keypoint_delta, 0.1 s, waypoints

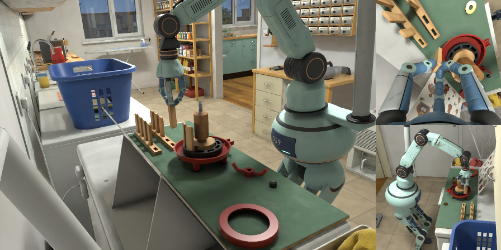R -69 267 963, 0 100 1, 79 1 -61, 4, tips 0 -13 146, 5 7 143, -5 7 143. Base. Camera 473, -2 34 94, 100 6 0

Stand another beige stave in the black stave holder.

R529510470494500500510500500t500520488i482486485m519486485 B500500500
